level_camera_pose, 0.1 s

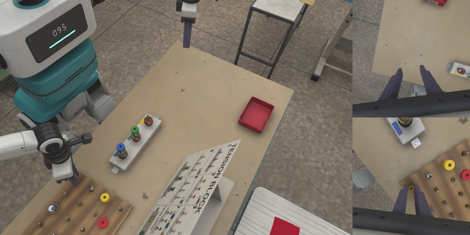R -303 882 356, 0 100 0, 31 0 -95, 18. L 64 696 828, 0 100 0, -11 0 -99, 50. Base. Camera 915, 3 83 56, 100 -3 0
R424720339500600500531500405018 L516674457500600500489500401050 B500500500

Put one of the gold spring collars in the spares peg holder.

R424721339500600500531500405014
